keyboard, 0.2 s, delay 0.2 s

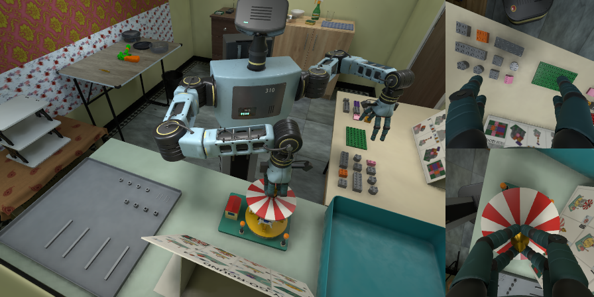R 160 596 440, 0 100 0, 1 0 -100, 0, tips 19 -5 129, 19 8 130, -19 7 129, -19 -5 130. L 638 617 785, 0 100 1, 6 -1 100, 112, tips 19 66 131, 19 -66 131, -19 -66 131, -19 66 131. Base. Camera 1575, 0 69 73, 100 -1 0

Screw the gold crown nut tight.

R> e24
